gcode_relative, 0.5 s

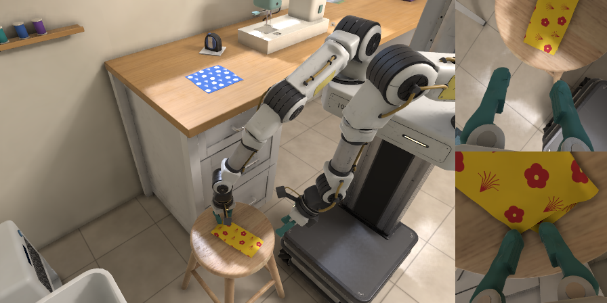R 457 -282 465, 0 0 -100, 97 -25 0, 18. L 402 -67 604, 39 -33 -86, -89 -39 -25, 43. Camera 846 219 1332, -48 -58 -66, -77 64 -1

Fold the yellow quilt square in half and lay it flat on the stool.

T1 G91 G1 X0.1 Y0.4 Z0.1 A0.1 B-0.1 C0.1 S14.1
